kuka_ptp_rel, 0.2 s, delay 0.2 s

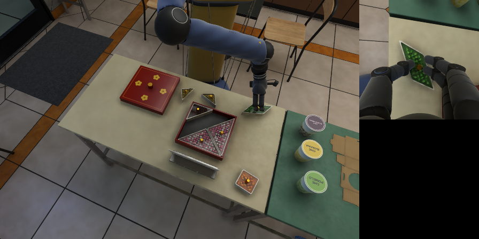R joints 80 5 -117 105 -50 -40 -155, 610 220 861, 36 26 -90, 88 -42 22, 21, tips 0 -23 176, 15 21 178, -15 21 178. Torso joints 879. Base. Camera 1228 -214 1817, -48 -1 -88, -1 100 0

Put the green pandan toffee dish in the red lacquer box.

PTP_REL {A1 -0.06, A2 0.00, A3 -0.05, A4 -0.08, A5 0.11, A6 0.00, A7 -0.11}
GRIP(12.1)
SET_thumb({thumb_x 0.0, thumb_y 2.6, thumb_z 0.3})
SET_index({index_x 0.0, index_y -2.2, index_z 0.0})
SET_middle({middle_x 0.0, middle_y 4.9, middle_z 0.1})
